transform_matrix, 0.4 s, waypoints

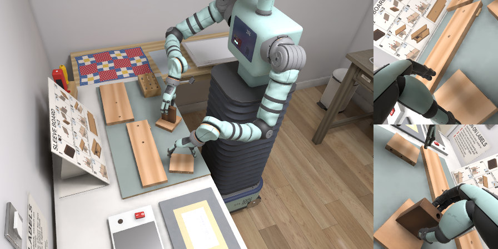R 419 25 965, 0 0 -100, 75 66 0, 42, tips 13 12 105, 18 67 105, 4 67 105. L 449 282 942, 0 0 -100, -92 40 0, 81, tips 13 11 103, 18 -89 104, 4 -89 106. Base. Camera 746 980 1867, -29 -65 -70, -93 36 5
right matrix: -0.662 0.749 -0.002 0.419 0.749 0.662 -0.005 0.025 -0.002 -0.005 -1.000 0.965; gripper: 0.042; thumb: 0.013 0.012 0.105; index: 0.018 0.067 0.105; middle: 0.004 0.067 0.105
left matrix: -0.397 -0.918 0.002 0.449 -0.918 0.397 -0.002 0.282 0.001 -0.003 -1.000 0.942; gripper: 0.081; thumb: 0.013 0.011 0.103; index: 0.018 -0.089 0.104; middle: 0.004 -0.089 0.106
base: 0.000 0.000 0.000

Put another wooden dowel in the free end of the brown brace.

right matrix: -0.662 0.749 -0.002 0.420 0.749 0.662 -0.005 0.025 -0.002 -0.005 -1.000 0.966; gripper: 0.029; thumb: 0.013 0.019 0.105; index: 0.018 0.059 0.105; middle: 0.004 0.059 0.105
left matrix: -0.397 -0.918 0.002 0.449 -0.918 0.397 -0.002 0.283 0.001 -0.003 -1.000 0.942; thumb: 0.012 0.011 0.103; middle: 0.004 -0.090 0.106
